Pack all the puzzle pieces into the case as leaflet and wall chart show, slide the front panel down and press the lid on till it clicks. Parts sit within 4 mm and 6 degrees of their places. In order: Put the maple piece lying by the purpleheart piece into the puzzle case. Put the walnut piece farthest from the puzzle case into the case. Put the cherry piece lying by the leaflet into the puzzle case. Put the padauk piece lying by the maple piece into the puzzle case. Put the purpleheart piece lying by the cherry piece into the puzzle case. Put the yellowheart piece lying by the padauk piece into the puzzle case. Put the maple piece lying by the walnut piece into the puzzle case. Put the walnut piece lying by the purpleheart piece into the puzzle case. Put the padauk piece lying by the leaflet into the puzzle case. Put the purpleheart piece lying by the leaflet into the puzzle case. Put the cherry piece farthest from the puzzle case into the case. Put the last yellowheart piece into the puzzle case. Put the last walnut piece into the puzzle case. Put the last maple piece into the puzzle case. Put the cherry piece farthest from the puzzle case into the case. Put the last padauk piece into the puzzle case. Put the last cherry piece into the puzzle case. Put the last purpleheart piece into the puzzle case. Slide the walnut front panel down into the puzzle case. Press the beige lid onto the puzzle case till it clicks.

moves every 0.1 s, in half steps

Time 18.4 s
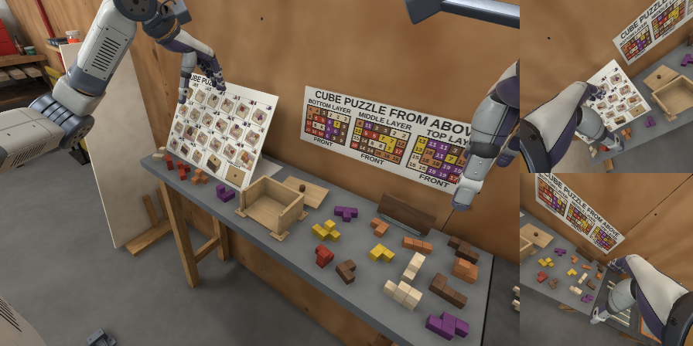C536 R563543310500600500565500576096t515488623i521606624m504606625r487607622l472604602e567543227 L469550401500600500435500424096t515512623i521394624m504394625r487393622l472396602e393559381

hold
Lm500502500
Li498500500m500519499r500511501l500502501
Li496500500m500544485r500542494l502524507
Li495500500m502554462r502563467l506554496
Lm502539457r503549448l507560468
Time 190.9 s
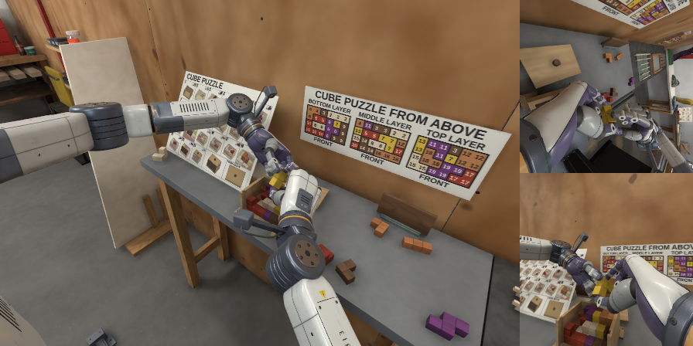C536 R514588365475545586552431551022t516521625i515571626m507544566r490542558l478541553e539605236 L516588371514511402428434482022t515479624i515427626m506456574r490460566l479461559e416561379

Rt500505499i500495499 Lt500494499i501511498m500500497r500500497l500500497
Rt500502500i500498500
R502500499t500499500i500501500 Lm500500497r500500497l500500497
Rt500497500i500503500 Lm500500497r500500497
R501498494t500495500i500505500 Lm500500497l500499498
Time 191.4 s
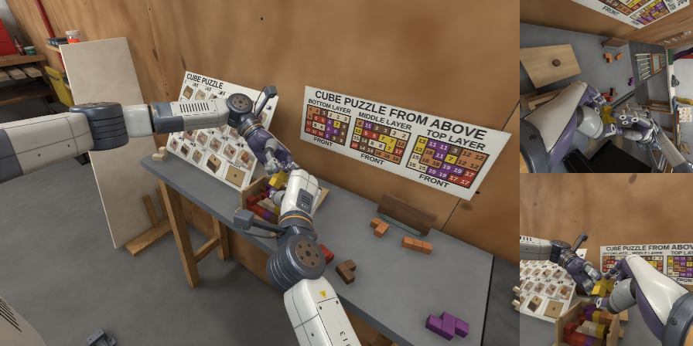C536 R514588365475545586552431551025t516518625i515573626m507544566r490542558l478541553e539605235 L516588371514511402428434482022t515479625i515429626m506456569r490460561l479460555e416561379

R505488479t500493500i500508500m500499504r500498503l500498502 Lt501493499i501508499m500500497r500499498l501499498
R512478458499500498500t500497500i500506500m500500506r501497504l500499504
R525468434487500495500i500503500m500500506r500499506e564436448 Lm500499498r500499498l500499498
R533466418474498491500m500500504l500500503e590394437 L500500500502498499500
R545468408462498487500t499501500m500500503r500501503e597358430 L490502514510492493500e474492508
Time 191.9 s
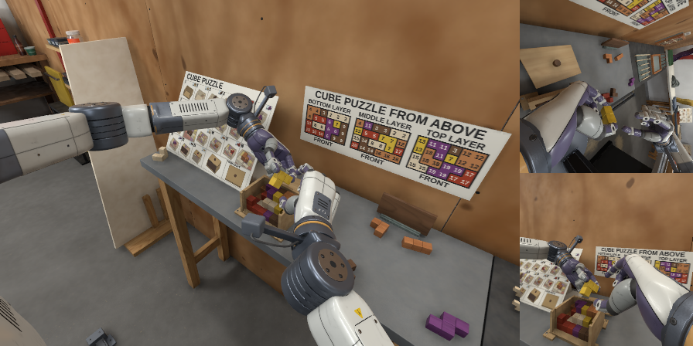C536 R520582350477556580549436559032t516514625i515580626m507543573r490540564l478540557e551592225 L516588372516512402427434480022t515479625i515429626m506455566r490459558l478459553e416561379

R553480405451498485500r500500502l500500502 L479506529521486488500
R558484408444498483500i500499500 L471508539531480481500
R559488410441496482500r500500501l501500501 L469510539537474477500
R562494413441496482500 L467508537542472473500
R563496412440496481500l501499501 L469508536544470472500
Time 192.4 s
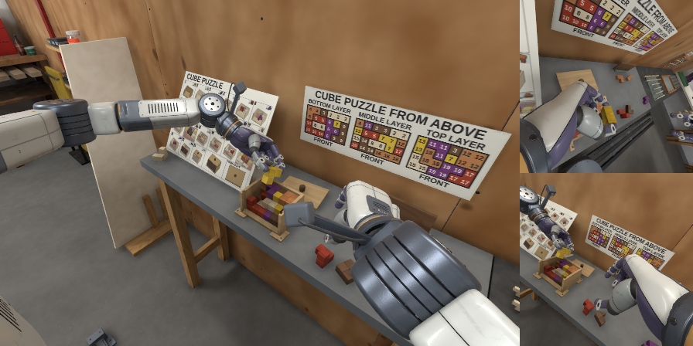C536 R536580325488589543540465585031t515515625i515579626m507544574r490540566l479540559e564557208 L509591382540536416424461448022t515479625i515429626m506455566r490459558l478459553e396560381

R562498413443496481500 L471510535544470472500
R562498413447496483500 L469510536543472475500e421494491
R554500424455496488500 L471514532536476478500e438492492
R549500434464498491500 L476518529531478481500e454504490
R537500452475498493500 L485530520518486487500e474516491
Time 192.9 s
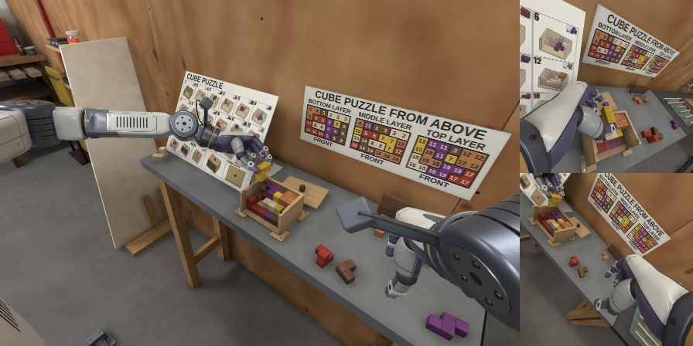C536 R550580303498600505535496594031t515515625i515579626m507544574r490540566l479539560e563546198 L503595391565550442435497424022t515479625i515429626m506455566r490459558l478459553e378560379

R528500466484500494500 L494532512510494493500
R515502483 L498524504
hold
R502500499
L500500500
hold
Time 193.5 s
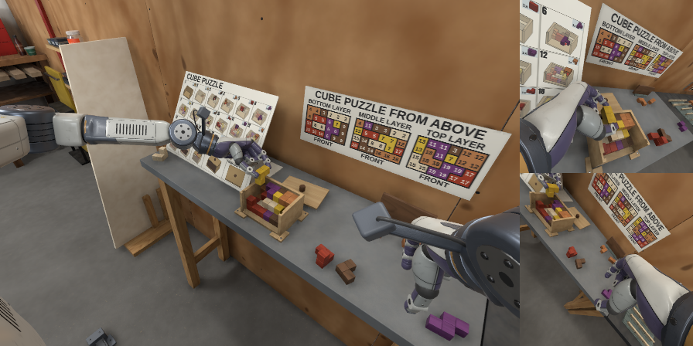C536 R553580299500600500535500594031t515515625i515579626m507544574r490540566l479539560e562545196 L503599392566550444436500424022t515479625i515429626m506455566r490459558l478459553e377563378

L504500499502498506500
L504500499504496509500
L503500498505498507500
R500500500 L500508500
L500522500
